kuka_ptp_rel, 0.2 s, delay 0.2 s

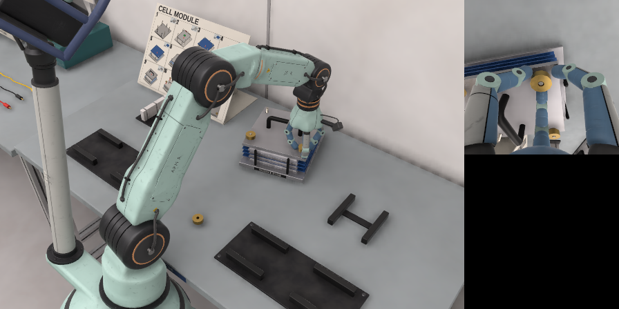R joints 9 20 86 2 64 -167, 505 -82 94, 0 0 -100, -92 40 0, 32, tips 0 -23 147, 21 12 147, -21 12 146. Torso joints 169. Base. Camera -400 -621 991, 56 50 -66, 65 -76 -2

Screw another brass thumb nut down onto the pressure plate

GRIP(9.3)
SET_thumb({thumb_x 0.0, thumb_y 6.6, thumb_z -3.3})
SET_index({index_x -7.6, index_y -4.1, index_z -4.3})
SET_middle({middle_x 7.3, middle_y -5.1, middle_z -4.4})
